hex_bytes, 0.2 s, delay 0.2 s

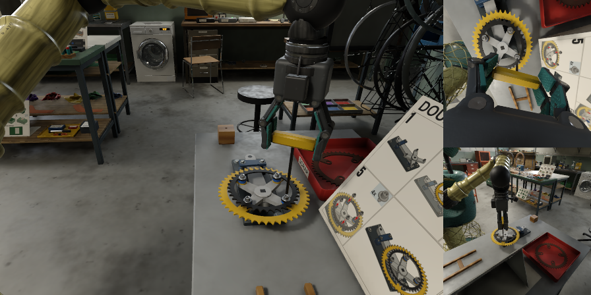R 130 241 453, 0 100 -1, 89 0 -46, 79. Base. Camera 1312, 0 48 87, 100 0 0

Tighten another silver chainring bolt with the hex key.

8467A27F98007FF31362C800800800
